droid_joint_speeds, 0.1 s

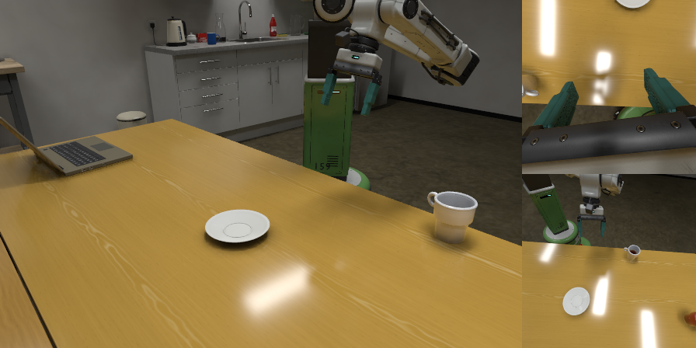R joints 96 -62 -102 139 -78 -98 157, 623 27 983, 24 -25 -94, -46 -88 12, 94. Torso joints 412. Camera 1571 -31 1202, -91 -14 -39, -14 99 -3

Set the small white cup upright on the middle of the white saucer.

[-0.23, 0.26, -0.02, -0.45, -0.32, -0.06, -0.62, 0.00, -0.013]
